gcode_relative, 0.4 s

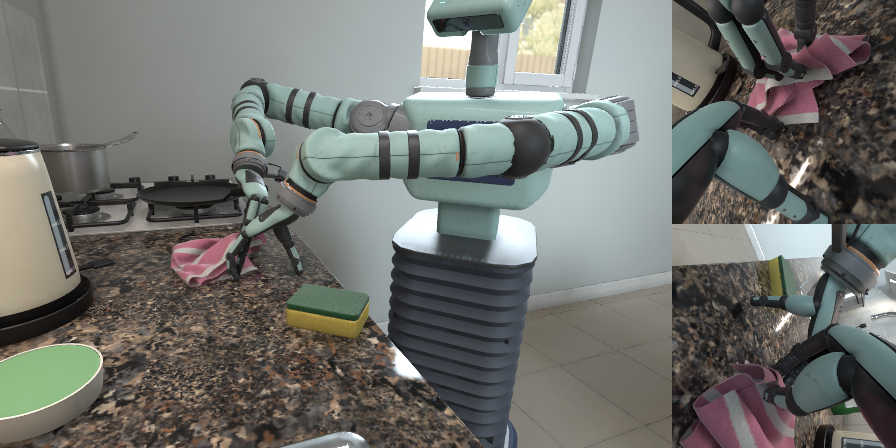R 469 -318 52, 35 -12 -93, 62 77 13, 4, tips 13 32 104, 18 48 105, 3 49 106. L 511 -245 14, -1 6 -100, -50 87 6, 81, tips 12 10 103, 18 -90 104, 3 -89 105. Camera 1005 99 266, -87 -40 -28, -42 91 2

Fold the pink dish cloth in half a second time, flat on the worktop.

T1 G91 G1 X-0.5 Y-1.1 Z1.2 A0.0 B0.0 C0.0 S1.8
T2 M100 (middle) 0.5 -0.9 -0.6
